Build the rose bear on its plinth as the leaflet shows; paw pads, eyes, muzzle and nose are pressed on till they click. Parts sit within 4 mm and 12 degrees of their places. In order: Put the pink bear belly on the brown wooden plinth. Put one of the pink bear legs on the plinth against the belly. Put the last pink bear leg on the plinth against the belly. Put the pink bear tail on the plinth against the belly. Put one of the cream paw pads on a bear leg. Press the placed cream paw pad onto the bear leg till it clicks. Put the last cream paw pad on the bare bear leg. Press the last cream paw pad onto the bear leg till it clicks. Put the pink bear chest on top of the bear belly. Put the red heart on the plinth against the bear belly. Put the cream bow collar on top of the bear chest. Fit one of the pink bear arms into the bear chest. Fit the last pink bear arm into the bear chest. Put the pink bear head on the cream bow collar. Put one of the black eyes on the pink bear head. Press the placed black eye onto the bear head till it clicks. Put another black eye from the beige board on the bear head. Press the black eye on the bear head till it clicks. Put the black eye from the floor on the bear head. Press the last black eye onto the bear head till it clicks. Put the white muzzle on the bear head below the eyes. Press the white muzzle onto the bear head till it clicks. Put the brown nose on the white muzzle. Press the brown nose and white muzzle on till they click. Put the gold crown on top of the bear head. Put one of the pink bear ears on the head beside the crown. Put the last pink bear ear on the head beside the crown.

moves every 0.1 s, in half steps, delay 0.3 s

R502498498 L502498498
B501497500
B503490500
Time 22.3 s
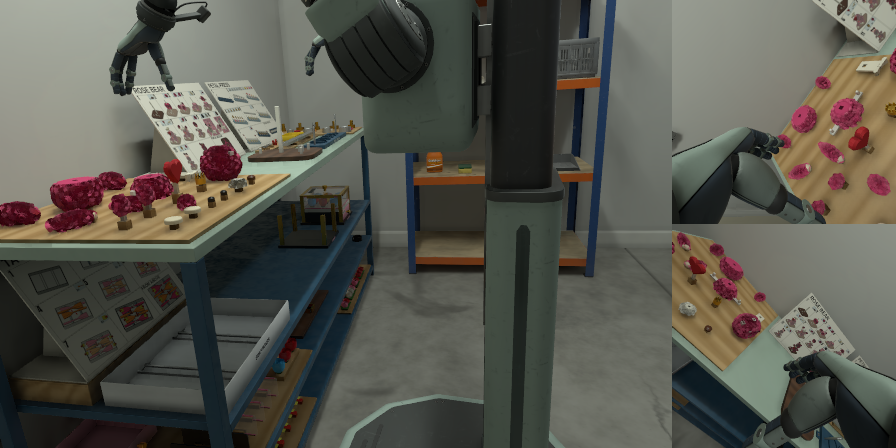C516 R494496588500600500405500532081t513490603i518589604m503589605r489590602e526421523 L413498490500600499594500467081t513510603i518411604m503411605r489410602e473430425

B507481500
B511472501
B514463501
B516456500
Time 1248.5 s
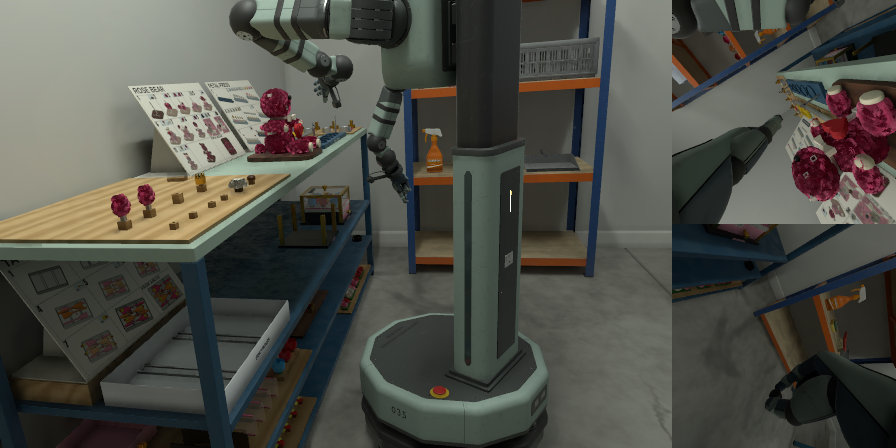C516 R558615703531594485528506596003t513530605i513554606m506537557r492535551e552504671 L477512646414534538461503408010t547420570i517398598m503399603r486394594e452464567

Lt489515496
Lt494507498i500503499m500501494
Lt497503498i500503499r500500497
R500492498500498500500 Lt498503498i500504499
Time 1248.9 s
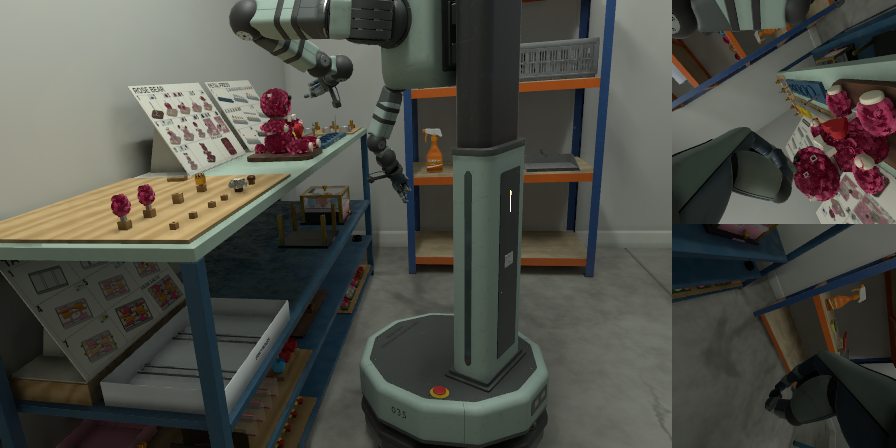C516 R558615703531594485528506596003t513530605i513554606m506537557r492535551e552504671 L477512646414534538461503408000t522458571i514456605m505463567r491467560e452464567

R498482498500494500500
R495470497500490500500 Li500501500
R491460496500488502500
R489442494498482502500 Li500499500
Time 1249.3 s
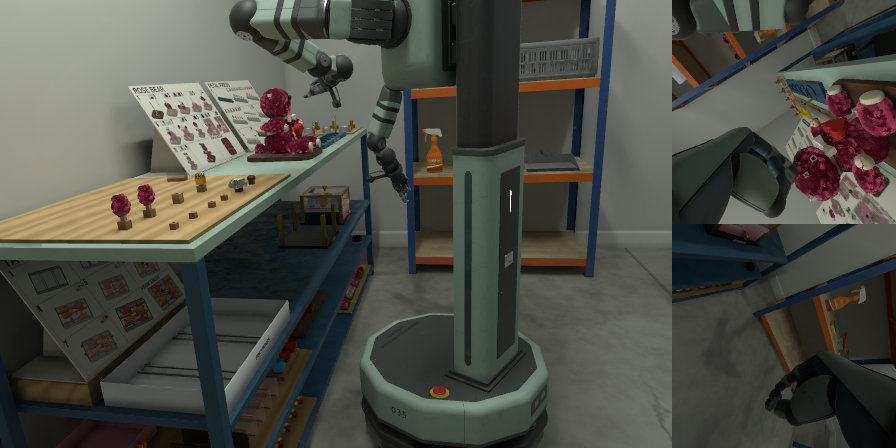C516 R557614703532594485527506596003t513530605i513554606m506537557r492535551e551503672 L477512646414534538461503408000t518462568i514460605m505463562r492467555e452464567

R486426493498476502500
R482414492498472502500 L502500498
R480408492498468500500
R480404492500468500500 Li500499501
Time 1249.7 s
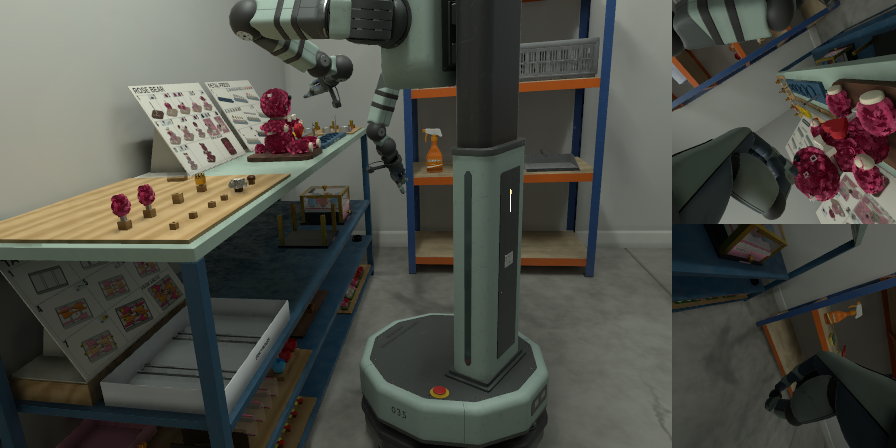C516 R555603703532594489515507599003t513530605i513554606m506537557r492535551e550493676 L477512646414534538461503408000t518463568i515461604m505463562r492467555e452464567

R482404492498468502500
R482402494498468502500
R480402494498468502500 Li499498501
R480404492498468502500
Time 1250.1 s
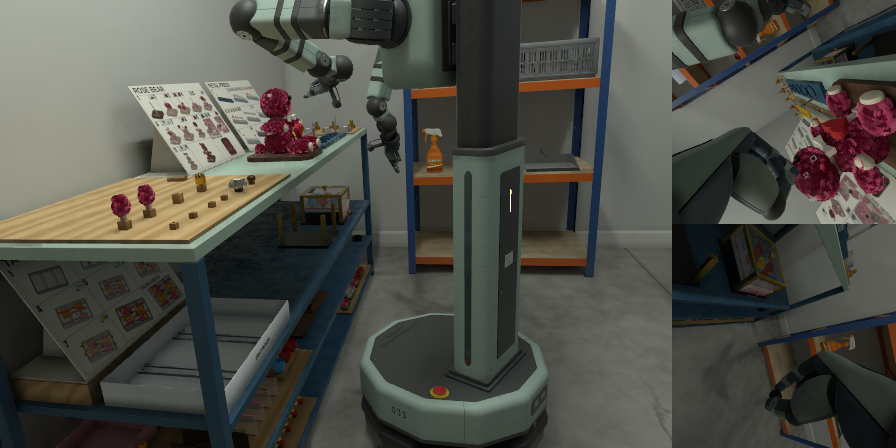C516 R551583701533594496491507599003t513530605i513554606m506537557r492535551e550472679 L477512646414534538461503408000t518463568i515462604m505463562r492467555e452463567

R480404492498468502500e541410493
R480406492498470500500e549414489
R477410491498468502500
R475420489498468502500
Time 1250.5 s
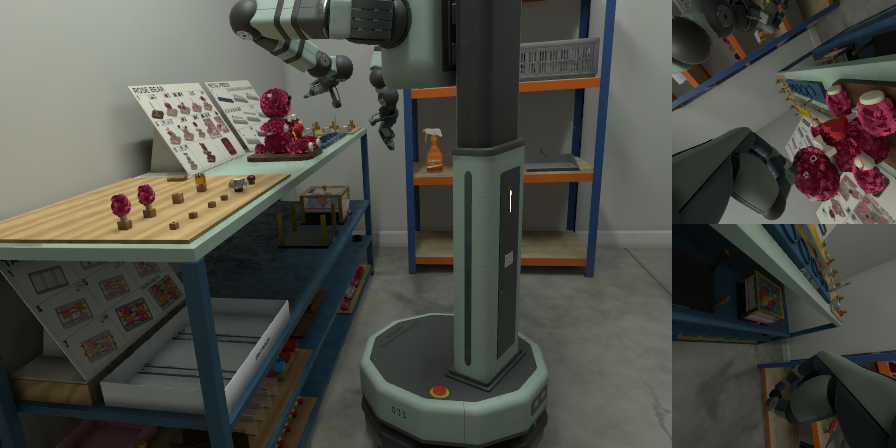C516 R546561701531595503466508594003t513530605i513554606m506537557r492535551e554450679 L477512646414534538461503408000t518463568i514460605m505463562r492467555e452463567

R469432488498468502500
R462444486498466502500
R457454483498466502500
R455458483498466502500
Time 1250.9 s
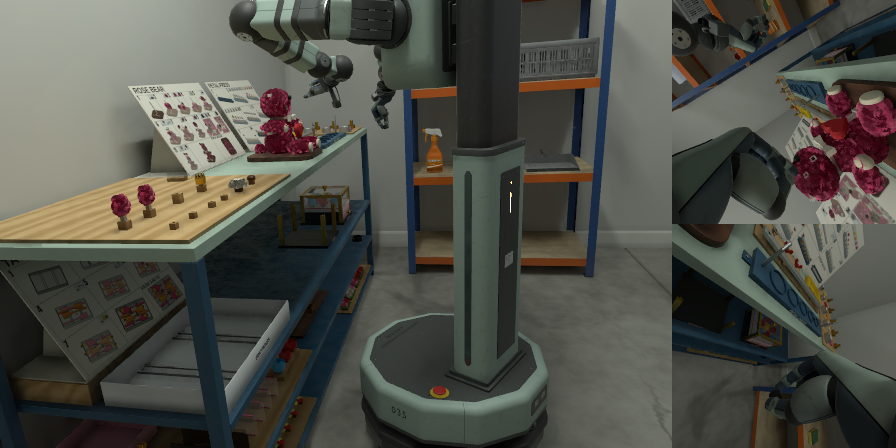C516 R540542699528596509444508583003t513530605i513554606m506537557r492535551e566431676 L477512646414534538461503408000t518463568i515460604m505463562r492467555e451464567

R458458485498464502500
R458458485498464502500
R456460485498466502500
R456458485498466502500
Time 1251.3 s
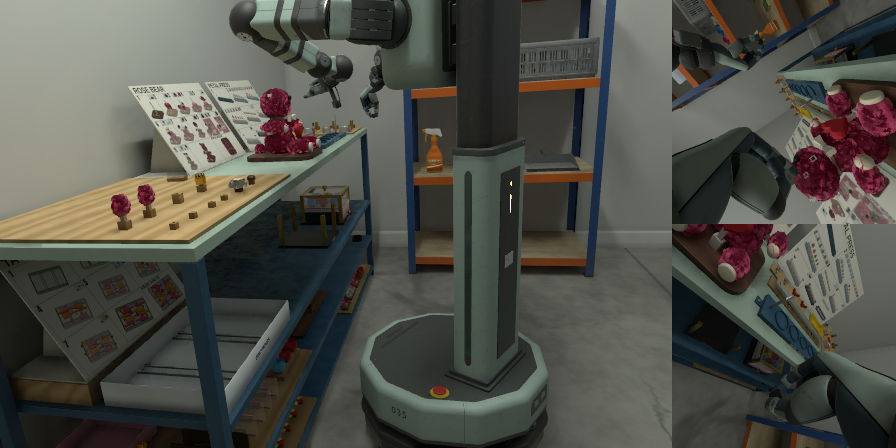C516 R530532696523596515424508565003t513530605i513554606m506537557r492535551e573424673 L477512646414534538461503408000t518463568i515460604m505463562r492467555e451464567

R456456485497466503500
R458458485497466503500
R458460485499466504500
R458460485499466504500
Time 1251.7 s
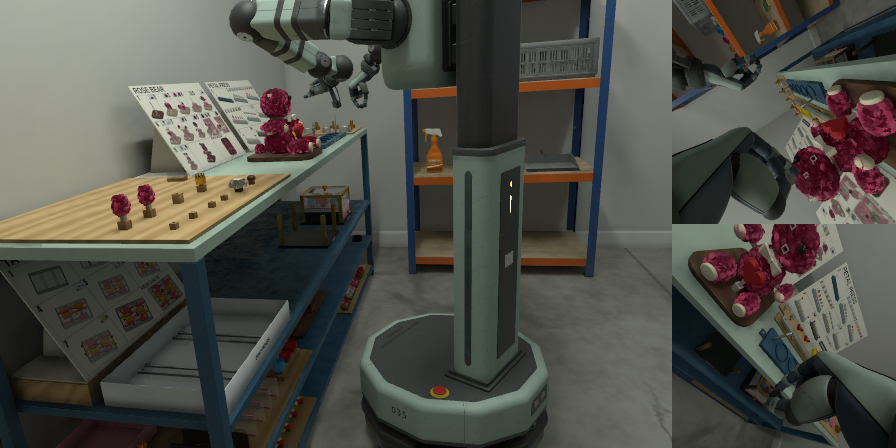C516 R520523693517597519409507542003t513530605i513554606m506537557r492535551e579420671 L477512646414534538461503408000t518463568i515460604m505463562r492467555e451464567

R460460486498464502500
R460460486498464502500
R458458487498466502500e501504506
R459460489498466502500
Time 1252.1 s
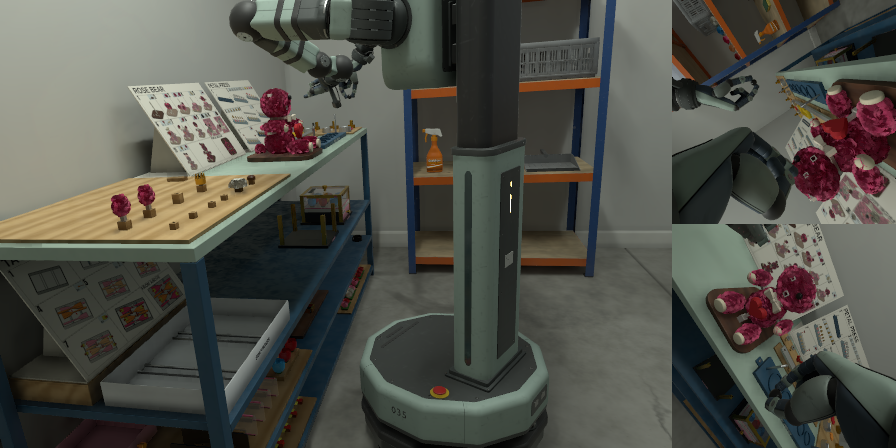C516 R510514690509597522401505516003t513530605i513554606m506537557r492535551e583418670 L477512646414534538461503408000t518463568i515460604m505463562r492467555e451464567

R459464489499466504500
R462474484499466504500
R465484479501466504500
R468494476503466503500
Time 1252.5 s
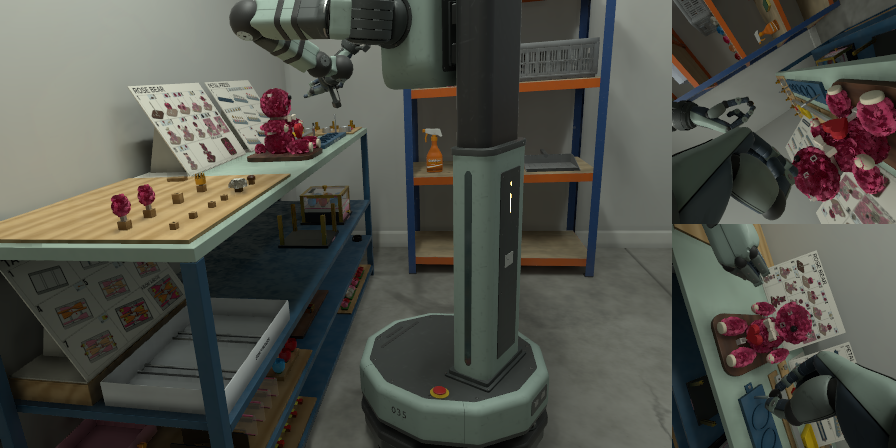C516 R501506687501598522401504489003t513530605i513554606m506537557r492535551e583418670 L477512646414534538461503408000t518463568i515460604m505463562r492467555e451464567

R470502474503466503500
R471508472501466504500 L502500500500500502500
R471510472501466504500 L501502504503500503500
R472510473503464505500 L499502506503502505500
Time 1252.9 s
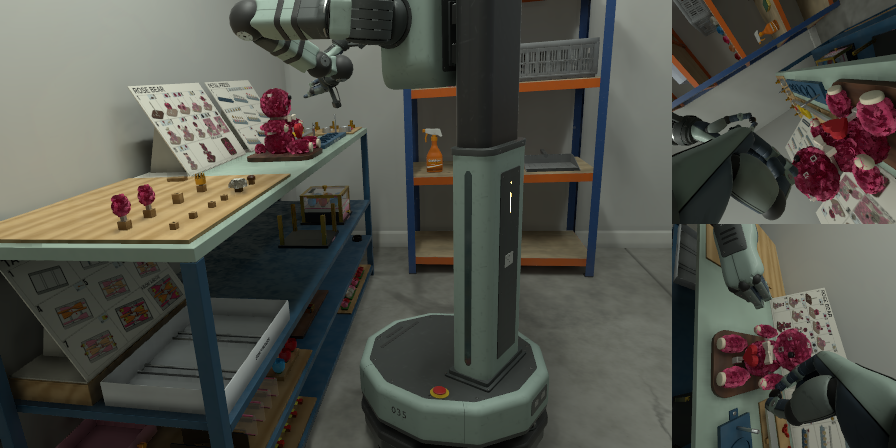C516 R492503683493597522407501463003t513530605i513554606m506537557r492535551e580420671 L477512646414534538461503408000t518463568i515460604m505463562r492467555e451464567

R474510475503464505500 L500502508504502507500
R474510473503466503500 L498504511504500509500
R472508473503466503500 L495504513505500513500
R472510473501466504500 L495504513507502515500
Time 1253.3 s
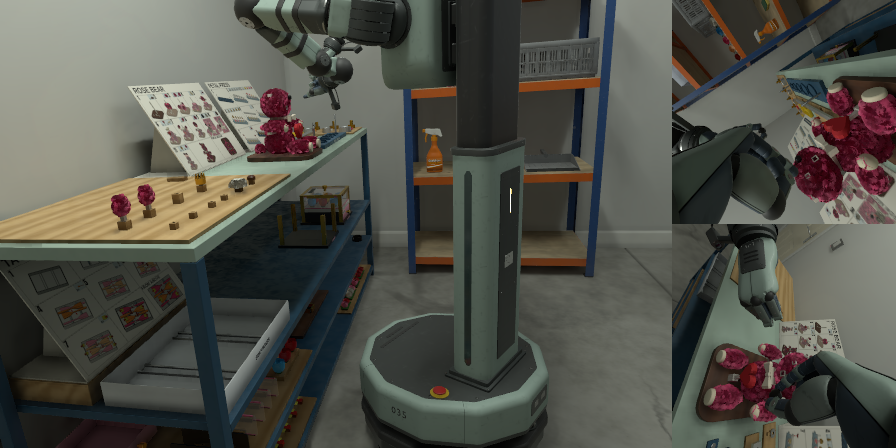C516 R485505677484597520421499439003t513530605i513554606m506537557r492535551e574423672 L476512648413530539460503409000t518463568i515460604m505463562r492467555e454457572

R472510475501466506500 L495504515507502515500
R472510475503466505500 L497504515505502513500
R470510474503466503500 L495506513505502513500
R464512475503466503500 L493506514507500515500
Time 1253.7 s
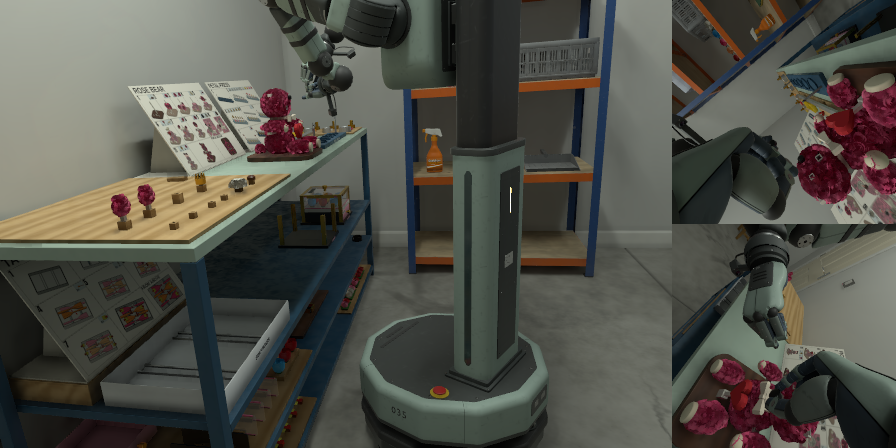C516 R478508671476596516439498421003t513530605i513554606m506537557r492535551e566427673 L475513651411519542458504409000t518463568i515460604m505463562r492467555e466444584

R461516482503468505500 L495504513507500513500
R465516489503476505500 L496502511506502511500
R470510492503482503500 L498500509504502509500
R477504497 L501500506504500507500
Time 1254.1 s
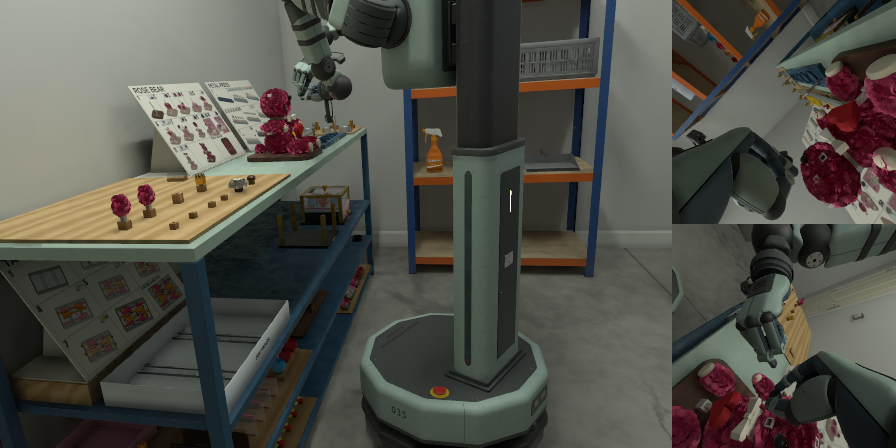C516 R471511666469594511462499407003t513530605i513554606m506537557r492535551e557433672 L474514655410508543457503410000t518463568i515460604m505463562r492467555e477441593

R480500500 L499500504503500505500
R484498501500500500500 L498500502
R492498500 L500500500500500502500
R498498500
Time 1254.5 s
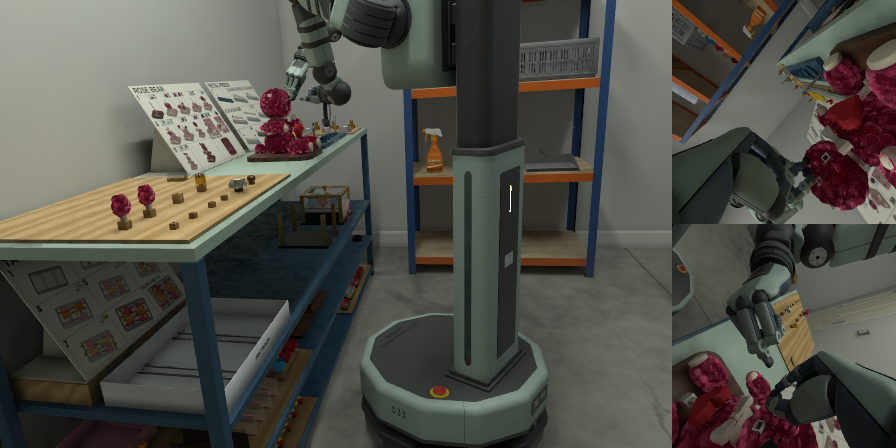C516 R464513665466594509473499404003t513530605i513554606m506537557r492535551e549439670 L473514657410501544456503410000t518463568i515460604m505463562r492467555e482442598

R500498500 L502498500
hold
hold
hold
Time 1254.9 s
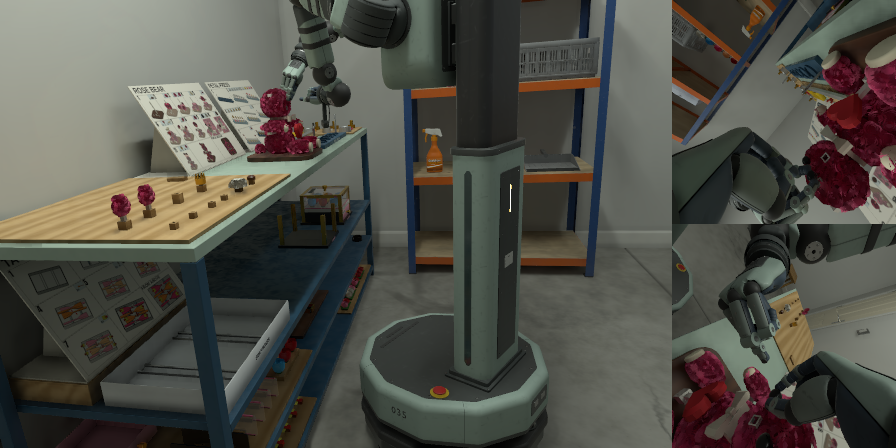C516 R462513666466594509473499404003t513530605i513554606m506537557r492535551e547442670 L473514658410499544456503410000t518463568i515460604m505463562r492467555e483443599

hold
R503498495
hold
hold
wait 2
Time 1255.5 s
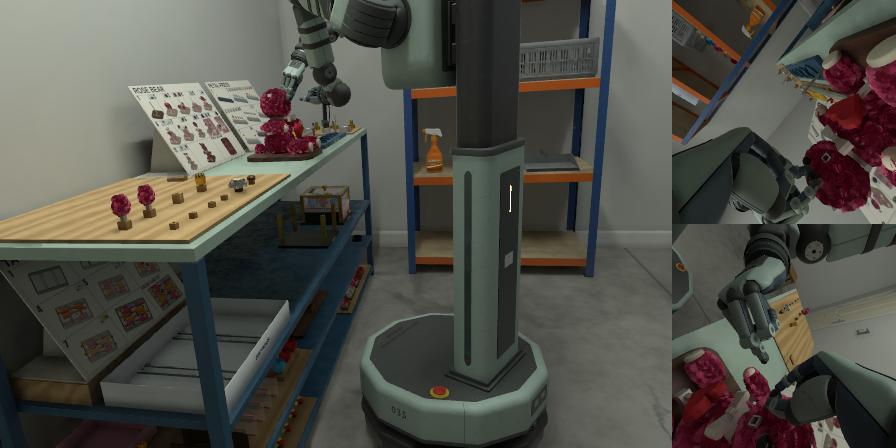C516 R462513666466594509473499404003t513530605i513554606m506537557r492535551e547441670 L473514658410499544456503410000t518463568i515460604m505463562r492467555e483443599

R500498498
R498498498500502502500
R498498498
R498496498502502502500
R498498498
R500498498500502500500
hold
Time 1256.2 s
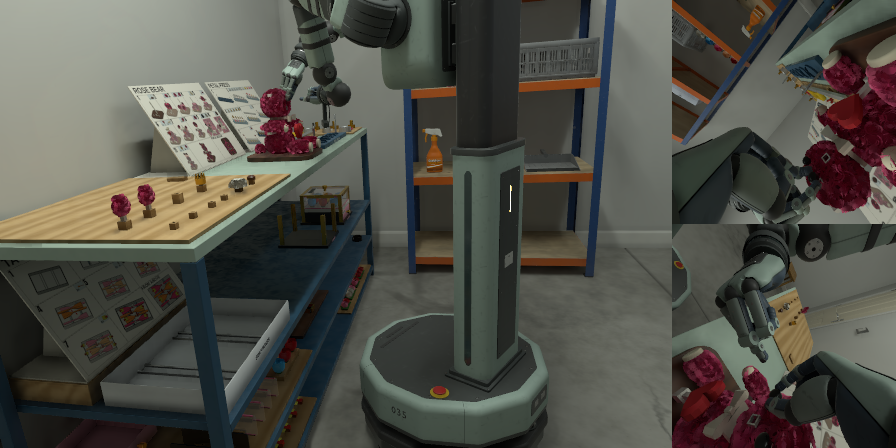C516 R461513666466593509472499404003t513530605i513554606m506537557r492535551e547441670 L473514658410499544456503410000t518463568i515460604m505463562r492467555e483443599

R500498498
hold
hold
hold
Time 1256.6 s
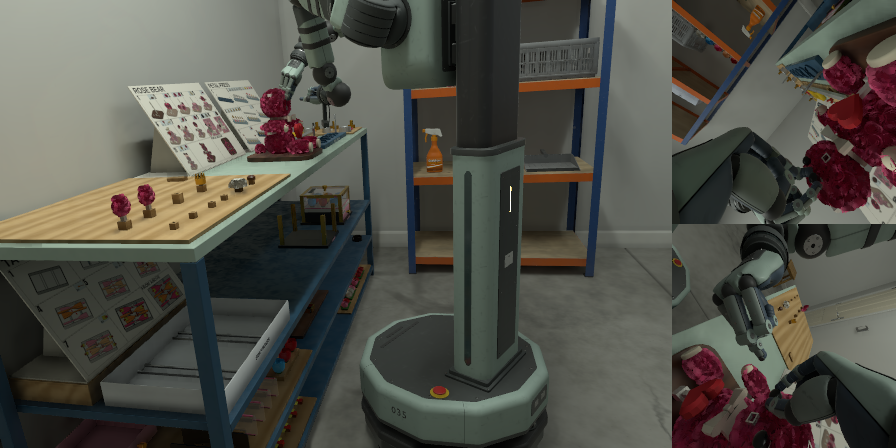C516 R461512666466593510471500404003t513530605i513554606m506537557r492535551e547441670 L473514658410499544456503410000t518463568i515460604m505463562r492467555e483443599

R500498498
hold
R500498498
R498498498
hold
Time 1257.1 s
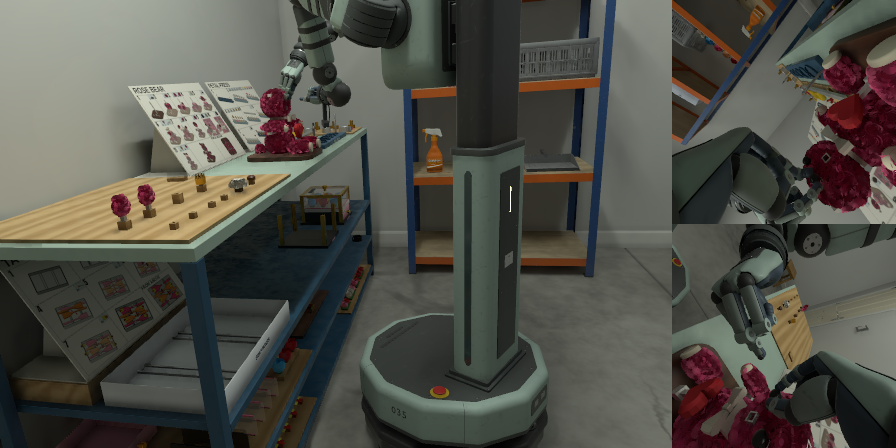C516 R460512666466593510471500404003t513530605i513554606m506537557r492535551e547442670 L473514658410499544456503410000t518463568i515460604m505463562r492467555e483443599

R499500496
R499500496
hold
R500498498
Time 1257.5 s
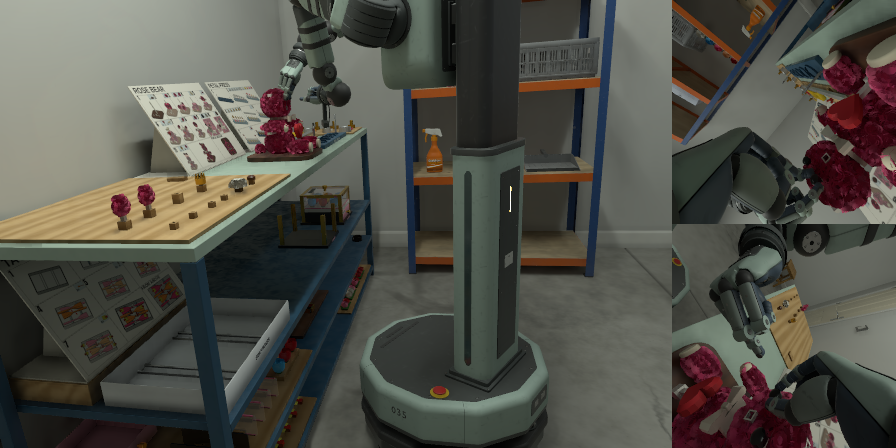C516 R460512666466593510471500404003t513530605i513554606m506537557r492535551e547442669 L473514658410499544456503410000t518463568i515460604m505463562r492467555e483443599

hold
R500500498
hold
hold
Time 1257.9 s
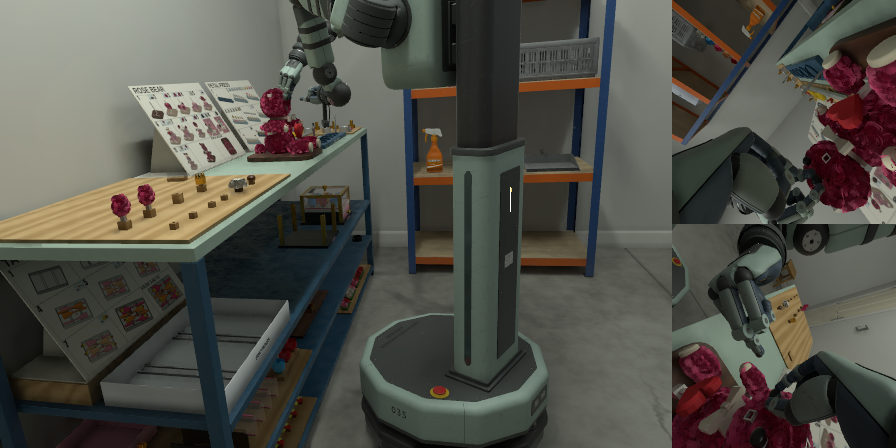C516 R459512666466593510471500404003t513530605i513554606m506537557r492535551e546442669 L473514658410499544456503410000t518463568i515460604m505463562r492467555e483443599

R502498498 L494498501
L489496505
R500498498 L483496506
L481496508
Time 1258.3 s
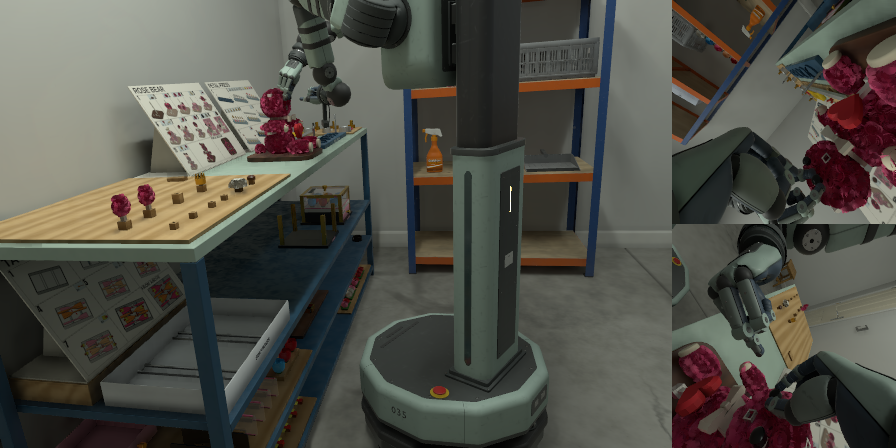C516 R459512666466593510471500404003t513530605i513554606m506537557r492535551e546443669 L473514658410499544456503410000t518463568i515460604m505463562r492467555e483443599

R500498498 L479496509
L479496509
L479498509
R502498498 L481498506
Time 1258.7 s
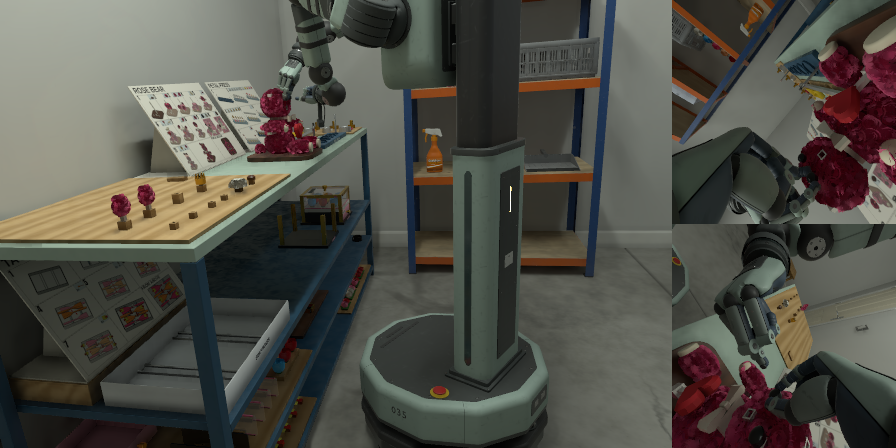C516 R459512666466593510471500404003t513530605i513554606m506537557r492535551e546443669 L468514660410499544456503410000t518463568i515460604m505463562r492467555e483442598

L489498505
L494498501
R502498498 L498498498
hold
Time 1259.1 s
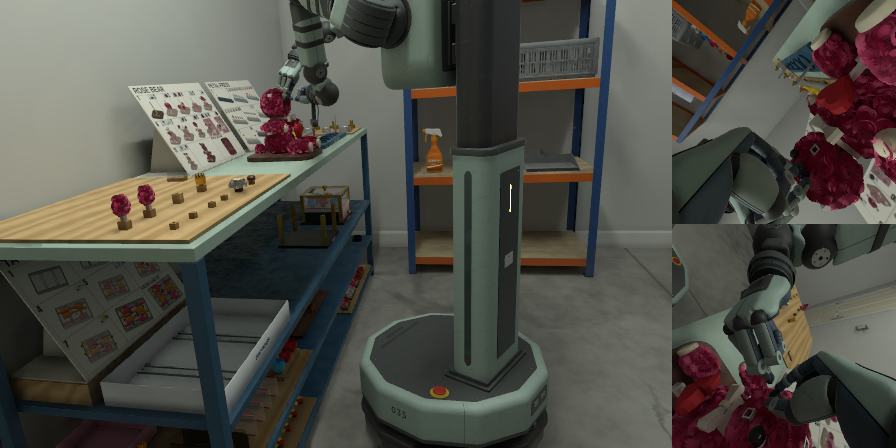C516 R459512666466593510471500404003t513530605i513554606m506537557r492535551e546443669 L464514662410499544456503410000t518463568i515460604m505463562r492467555e483442598

hold
L500498500
L500498502
Rt499504499 L500498502
L498500502
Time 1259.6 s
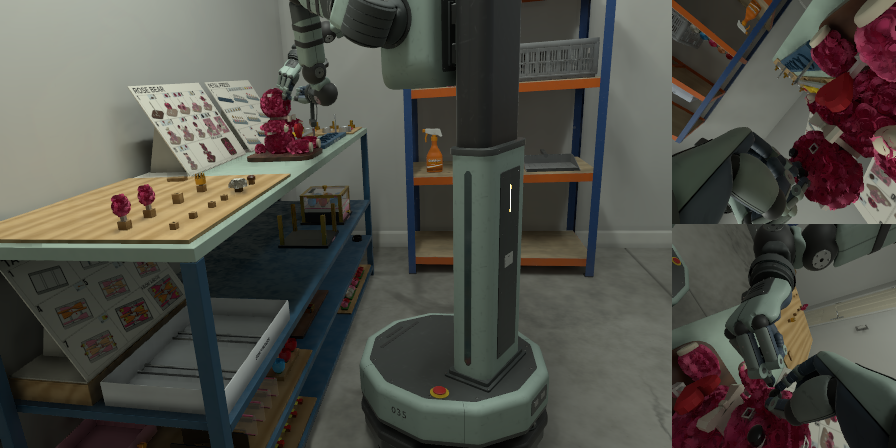C516 R459512666466593510471500404003t513530605i513554606m506537557r492535551e546443669 L463513663410499544456503410000t518463568i515460604m505463562r492467555e482442598

L498500500
hold
L500496498
hold
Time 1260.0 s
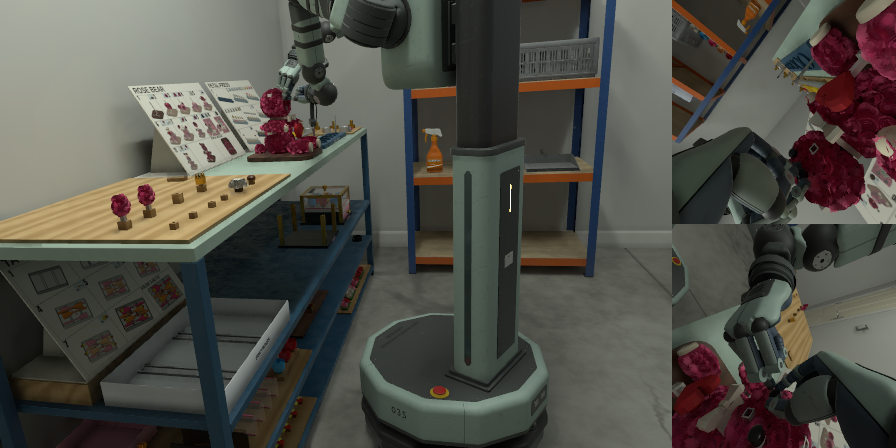C516 R459512666466593510471500404003t513530605i513553606m506537557r492535551e546443669 L463513664410499544456503410000t518463568i515460604m505463562r492467555e482442597

L500498498
hold
hold
hold
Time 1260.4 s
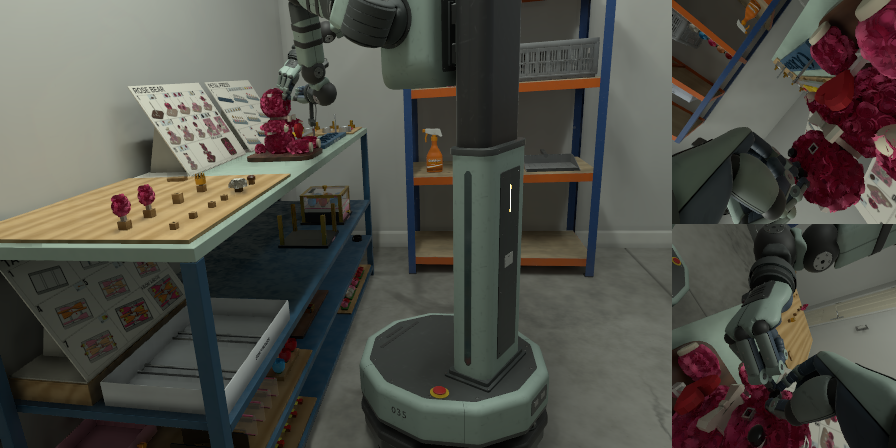C516 R459512666466593510471500404003t512530605i513553606m506537557r492535551e546443669 L463513664410499544456503410000t518463568i515460604m505463562r492467555e482442597

Rt500502499i500497499
Rt501500500i500499500
Rt500499500i500501500
hold
Rt500499500i500501500
Rt500499500i500502500
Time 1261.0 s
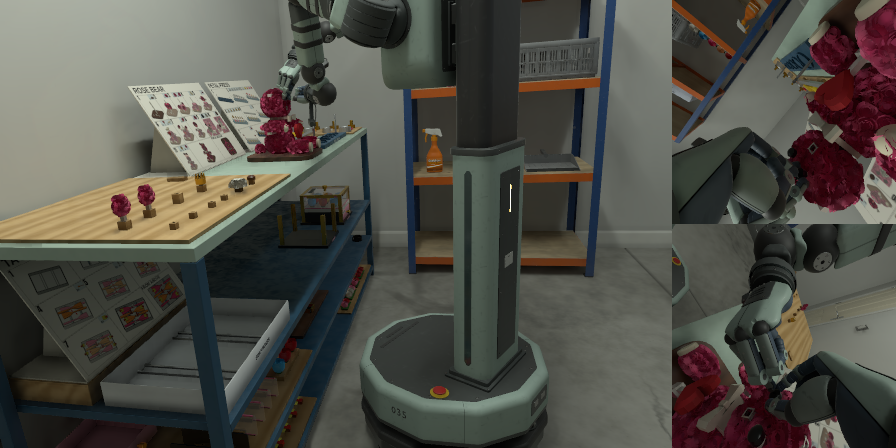C516 R459512666466593510471500404004t512529605i513553606m506537557r492535551e546443669 L462513664410499544456503410000t518463568i515460604m505463562r492467555e482442597

Rt500495500i500505500
Rt500493500m500500502r500499502
Ri500502500r500499503
Rm499500504r500499504
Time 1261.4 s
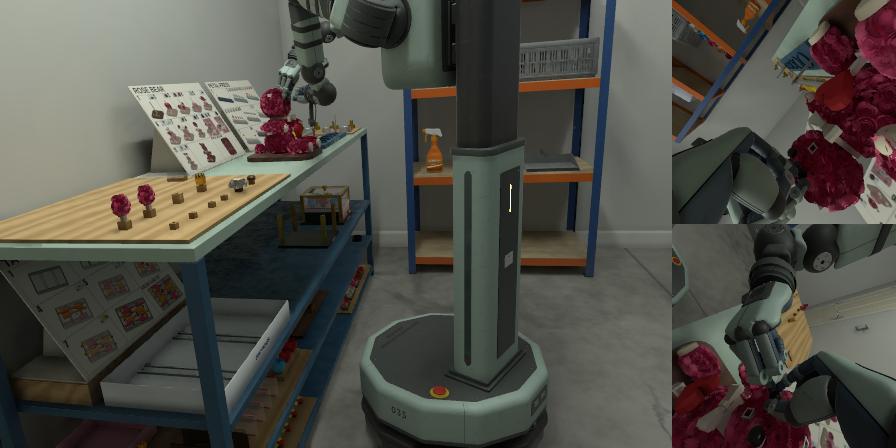C516 R459512666466593510471500404006t513528605i513555606m506537557r492535551e546443669 L462513664410499544456503410000t518463568i515460604m505463562r492467555e482442597

Ri500499500
hold
Rm500500502
hold
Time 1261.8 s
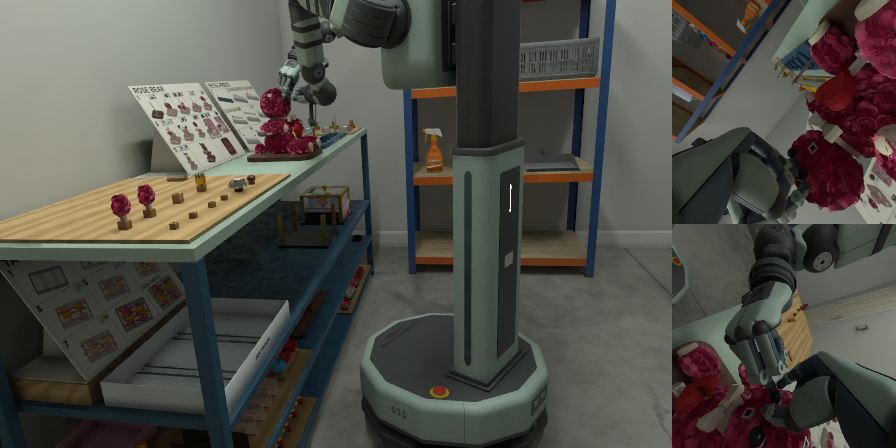C516 R459512666466593510471500404014t513521605i513559606m506537559r492534554e546443669 L462513664410499544456503410000t518463568i515460604m505463562r492467555e482442597

hold
R503496497
R505492497
R509484496
R513476495
R514472497
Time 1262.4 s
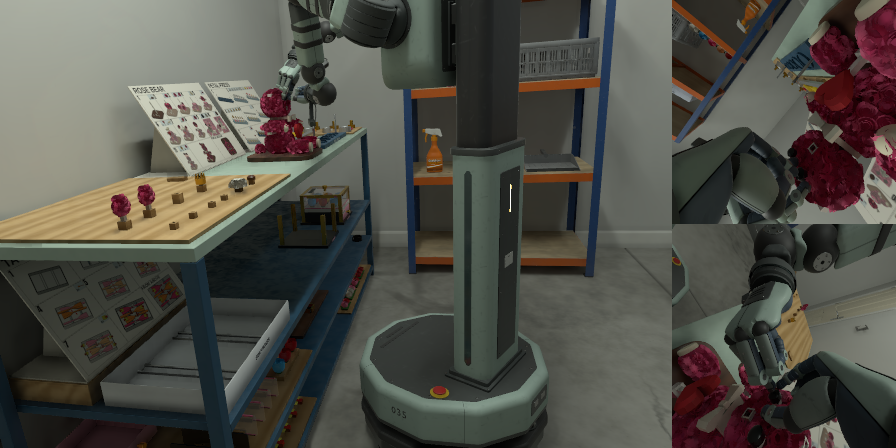C516 R459512666466593510471500404014t512521605i513558606m505536562r492534555e546443669 L462513664410499544456503410000t518463568i515460604m505463562r492467555e482442597

R512472499
R511472502
R511474502
R509476502
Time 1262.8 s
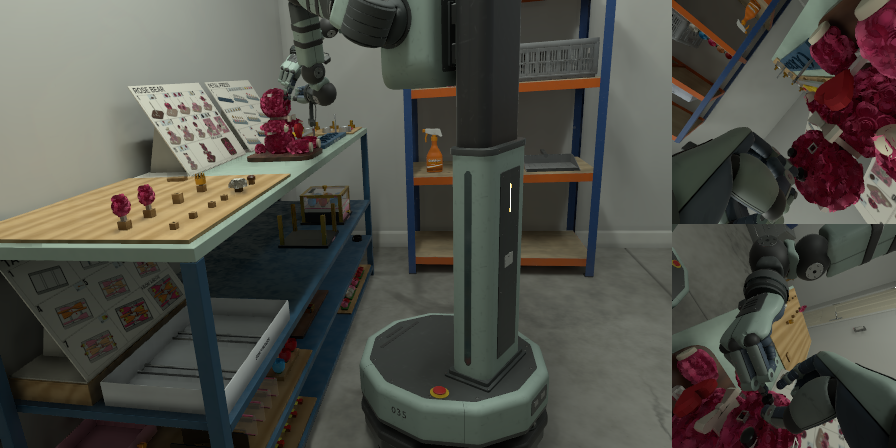C516 R461508666465593510471500404014t513521605i513558606m505536562r492534555e548439669 L462513664410499544456503410000t518463568i515460604m505463562r492467555e482442597

R506482501
R504490499
hold
R502498498
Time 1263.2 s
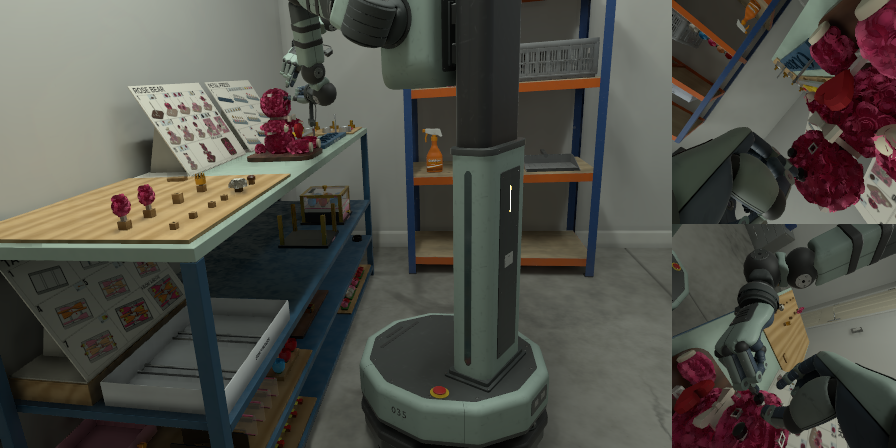C516 R463502667466593510471500404014t513521605i513558606m505536562r492534555e551436669 L462513664410499544456503410000t518463568i515460604m505463562r492467555e482442597

hold
R502498500500502500500 L500498498
R501498506500506500500t500496500i500503500
R503496514500510498500t500492500i500507500
R503496522498514498500t500489500i499510500
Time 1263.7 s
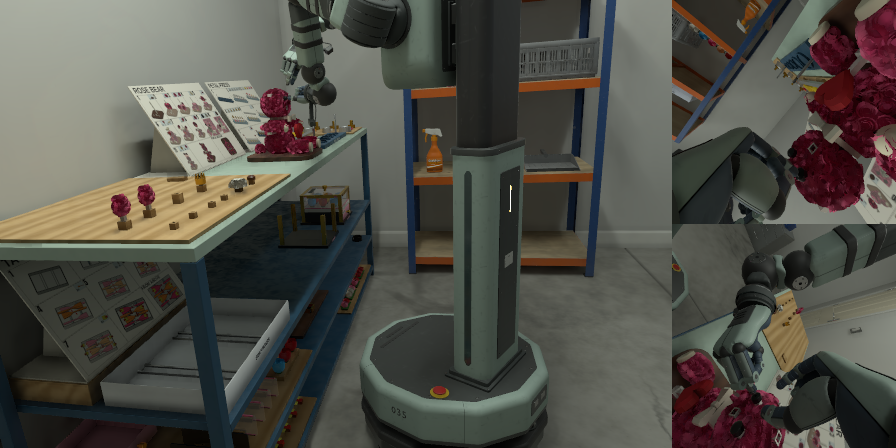C516 R463501667466593510471499404014t513521605i513558606m505536562r492534555e551435669 L462513664410499544456503410000t518463568i515460604m505463562r492467555e482442597

R503496530498518498500t500488500i499511500
R503496540497522497500t500488500i500511500
R502496549497528495500t500488499i500511499
R501498553496532493500t500488499i500512499
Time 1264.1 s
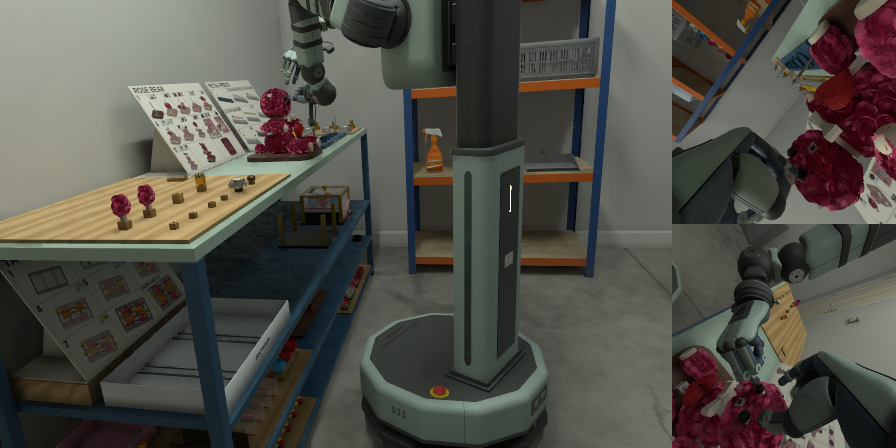C516 R463501672468594512462499407026t512513605i513566606m505537562r492534555e552435670 L462513664410499544456503410000t518463568i515460604m505463562r492467555e482442597

R499502553497532495500t500488499i500511499
R489510554497532497500t500489499i500511499
R480518558497534497500
R470530560498534498500
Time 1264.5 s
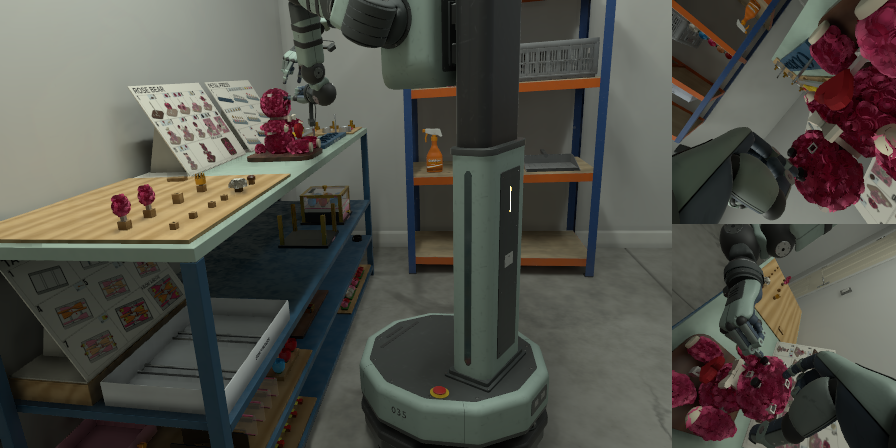C516 R464500683475596515443498418047t512499604i512580605m505537562r492534555e553437672 L462513664410499544456503410000t518463568i515460604m505463562r492467555e482442597

R461536558500532502500
R454536535503526503500
R448534505503518503500
R446528471503506503500
